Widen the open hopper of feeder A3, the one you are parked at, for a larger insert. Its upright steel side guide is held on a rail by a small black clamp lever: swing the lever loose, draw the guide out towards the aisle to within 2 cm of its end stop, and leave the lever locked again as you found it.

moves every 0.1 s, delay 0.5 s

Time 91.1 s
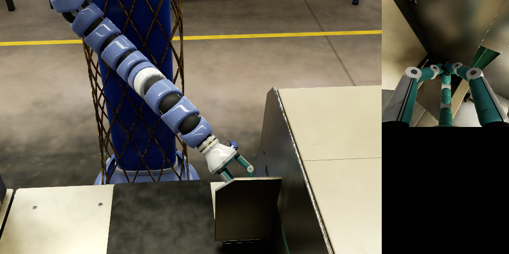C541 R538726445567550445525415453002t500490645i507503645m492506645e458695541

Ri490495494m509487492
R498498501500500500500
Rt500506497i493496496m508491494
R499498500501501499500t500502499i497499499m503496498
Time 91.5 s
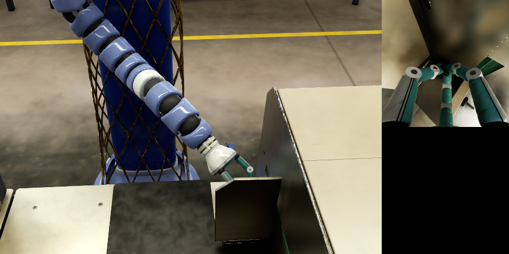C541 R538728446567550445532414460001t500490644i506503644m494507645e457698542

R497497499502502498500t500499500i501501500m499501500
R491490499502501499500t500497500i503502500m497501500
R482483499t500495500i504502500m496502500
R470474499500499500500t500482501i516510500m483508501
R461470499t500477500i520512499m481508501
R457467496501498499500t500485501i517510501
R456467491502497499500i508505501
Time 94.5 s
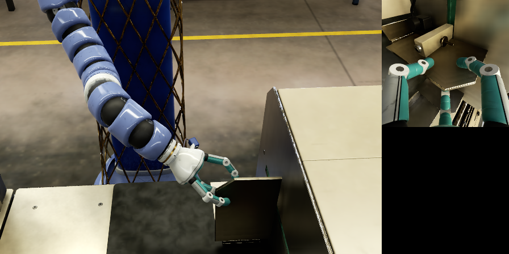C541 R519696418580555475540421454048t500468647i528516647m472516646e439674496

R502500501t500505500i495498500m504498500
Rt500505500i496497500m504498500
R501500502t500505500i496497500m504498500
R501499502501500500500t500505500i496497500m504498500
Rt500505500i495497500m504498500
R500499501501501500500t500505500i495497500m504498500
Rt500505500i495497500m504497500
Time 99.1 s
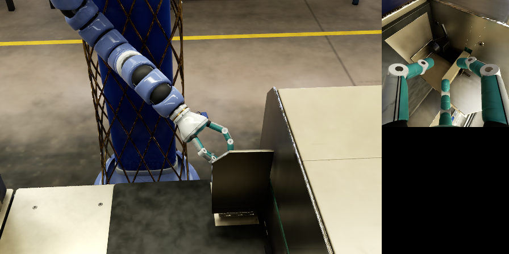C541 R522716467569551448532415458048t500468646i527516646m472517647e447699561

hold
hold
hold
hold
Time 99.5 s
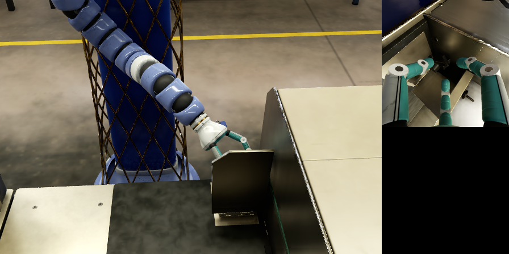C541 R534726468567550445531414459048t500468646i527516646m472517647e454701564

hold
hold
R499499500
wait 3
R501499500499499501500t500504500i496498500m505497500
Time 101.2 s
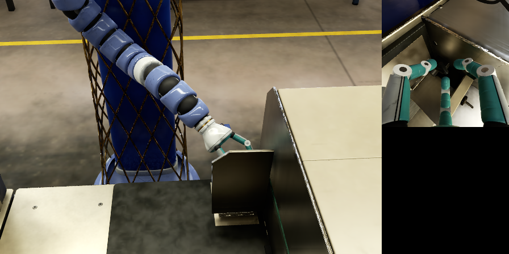C541 R537727468567550445532414461034t500474646i522513646m479513646e455701563

R501499500t500504500i496497500m504498500
R501497499503502498500t500504500i496497500m504497500
R501494497505504496500t500499500i496497500m504497500
R501492496508506493500i495498500m504497500
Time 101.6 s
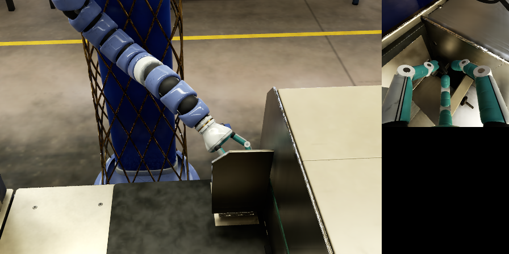C541 R537727468567550445531414460024t500479646i517510647m483510646e455701563

R502490494510508491500i495498500m504498500
R501490492512509490500i495498500m504498500
R502489491514510489500t500502499i495497500m505498500
R501488489515511488500i496497500m505497500
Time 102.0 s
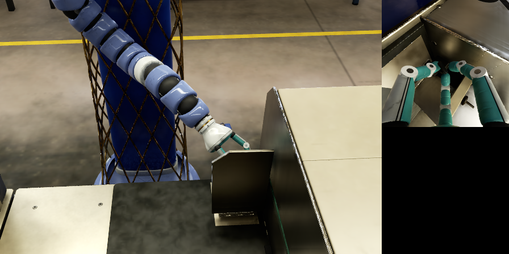C541 R537727467567550445529414457014t500482647i512507647m488507647e456700563

R502488488515511488500t500504498i497498498m503498498
R501489487515512488500t500509496i492496494m507496494
R501489487515512488500t500514494i487493490m513494490
R500490487515511487500t500515494i484492489m515493489
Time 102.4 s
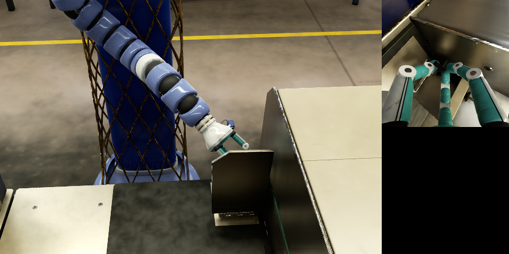C541 R537724465567550445516418445010t500478647i507505647m492505647e460696563

R500492487515510488500t500511495i485494490
R500493488512508490500m515496492
R499494489509506493500t500508496m515496492
R500495490
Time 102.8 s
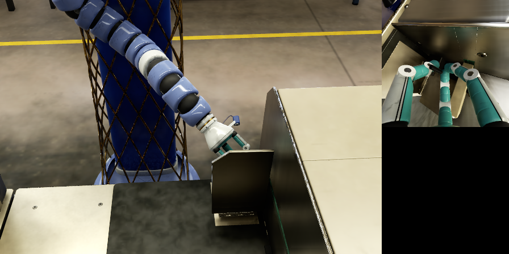C541 R538721461567550445497428431005t500481646i506501646m494501646e464690561

R500496491i485496491
hold
R499500503
R499501505
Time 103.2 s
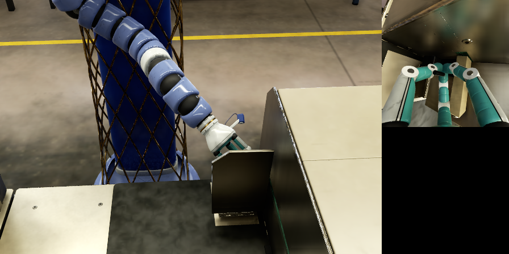C541 R538718457567550445480441422000t500487644i505499644m494499644e466685557

hold
Rt500507497m515496491
hold
Rt500506497i486496492m514496492
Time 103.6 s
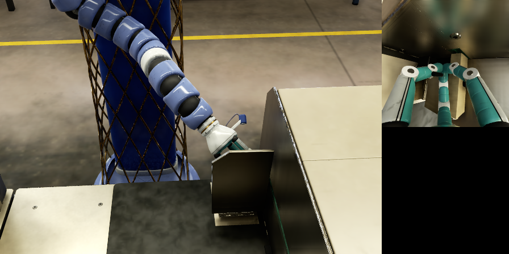C541 R539717454567550445476444420000t500487644i505499644m494499644e466684555

R499500501498499501500t500499500i496501497m504502497
R499500502t500489502i511510501m489510501
R499501503t500484503i519515502m481515502
R499502505t500485502i518513502
R498503506501501500500t500492501m487509502
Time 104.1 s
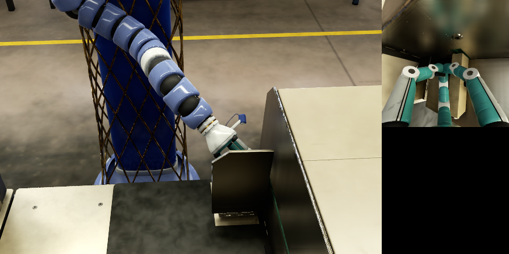C541 R539717455567550445477444420000t500488644i505499645m494499644e466685556

R496501508502501500500m492506501
R495494511m497503500
R492484516i501501500m500501500
R486475522
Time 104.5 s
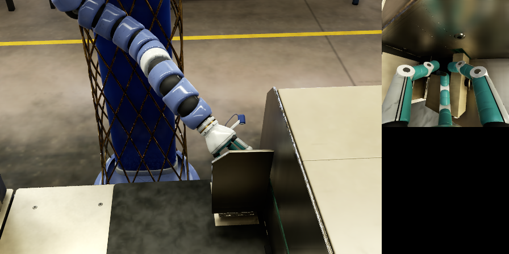C541 R538718456567550445478443421025t500476646i516509646m483508645e466685556

R478468526501500500500m501499500
R466462525502501500500
R458462522503502500500
R456465518503502500500e489490517
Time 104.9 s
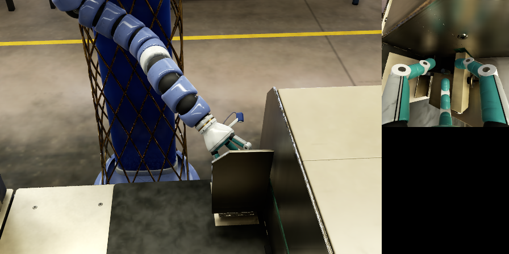C541 R536716459567550445477444420042t500471647i525514646m474515647e466684560

R460469514504502500500e488496509
R469474510
R478480506
R489489505502501501500
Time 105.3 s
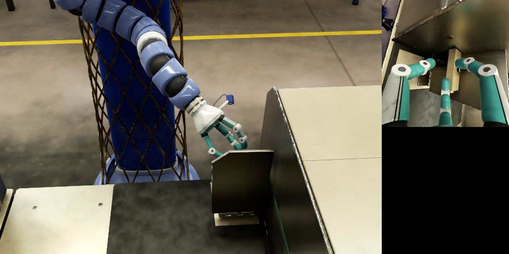C541 R526704467567551446476446420042t500471647i525515646m475515647e466677570

hold
hold
R501501502500500500500
hold
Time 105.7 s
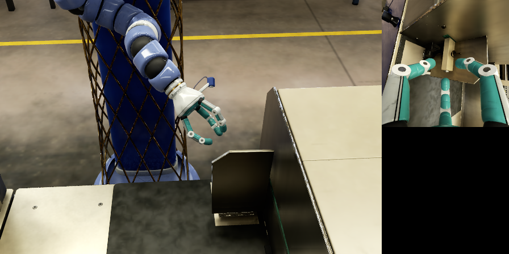C541 R515696471566552446475448418042t500471647i525515646m475514647e463676572

R500500501
hold
hold
hold
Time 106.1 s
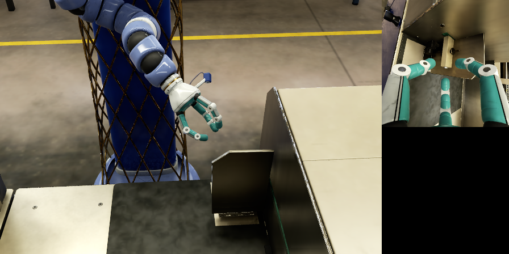C541 R513694471565553446474449418042t500471647i525515646m475514647e463675573

hold
hold
hold
hold
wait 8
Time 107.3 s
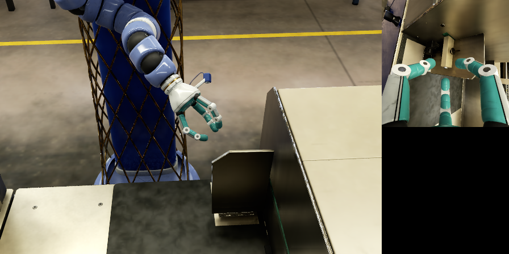C541 R513694471566553446474449418042t500471647i525515646m475514647e463675573

hold
hold
hold
hold
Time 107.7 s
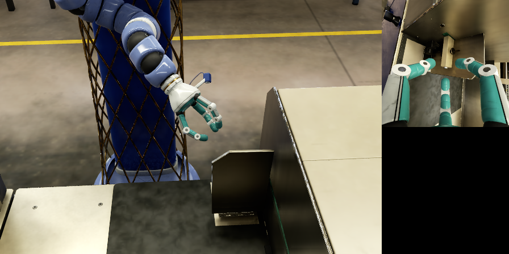C541 R513694471566553446474449418042t500471647i525515646m475514647e463675573

done
